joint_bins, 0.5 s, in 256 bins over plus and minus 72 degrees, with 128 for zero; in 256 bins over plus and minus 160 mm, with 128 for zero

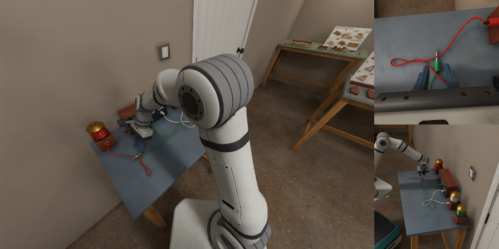R joints -45 21 106 30 59 -112, 338 416 66, -33 28 -90, 64 77 0, 29. Torso joints 380. Base. Camera 5 156 564, 71 5 -70, 7 -100 0

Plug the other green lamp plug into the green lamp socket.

130 124 136 117 118 140 43 128 128 128 128
